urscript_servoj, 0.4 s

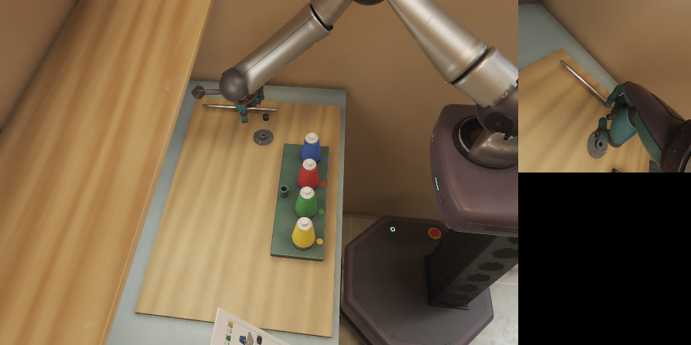R joints 32 67 38 77 98 -68 -61, 603 -194 864, -8 4 -100, 9 -99 -5, 12, tips 17 28 106, 18 66 107, 7 44 74, -10 41 66, -22 39 60. Torso joints 745. Base. Camera 419 578 1758, 11 -54 -83, -99 -13 -5
servoj([0.5668, 1.1716, 0.6611, 1.3493, 1.7121, -1.1892, -1.0609])
rq_move(224)
set_thumb([0.017, 0.028, 0.106])
set_index([0.018, 0.066, 0.107])
set_middle([0.007, 0.044, 0.074])
set_ring([-0.010, 0.041, 0.066])
set_little([-0.022, 0.039, 0.060])
set_torso([0.745])
set_base([0.000, 0.000, 0.0000])

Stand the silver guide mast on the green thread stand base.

servoj([0.4575, 1.3037, 0.5209, 0.9936, 1.8365, -1.1573, -1.1892])
set_thumb([0.018, 0.028, 0.106])
set_little([-0.021, 0.039, 0.060])
set_base([0.000, 0.000, -0.0004])
